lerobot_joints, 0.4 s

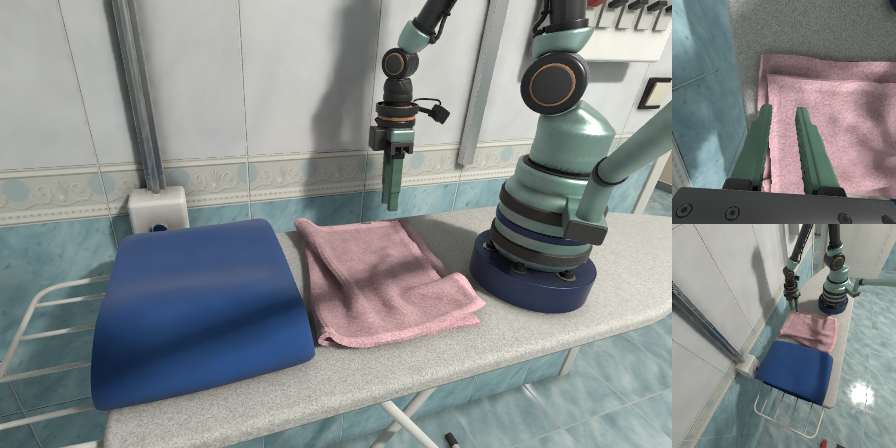R joints 7 6 144 32 -44, 248 -30 947, -5 1 -100, -60 80 3, 24. Camera 69 610 1244, 36 -81 -47, -90 -43 5
{"j1.pos": 6.9, "j2.pos": 6.3, "j3.pos": 144.3, "j4.pos": 32.0, "j5.pos": -43.5, "grip.pos": 30}

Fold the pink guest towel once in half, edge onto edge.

{"j1.pos": -3.3, "j2.pos": 8.6, "j3.pos": 137.2, "j4.pos": 34.4, "j5.pos": -76.5, "grip.pos": 50}
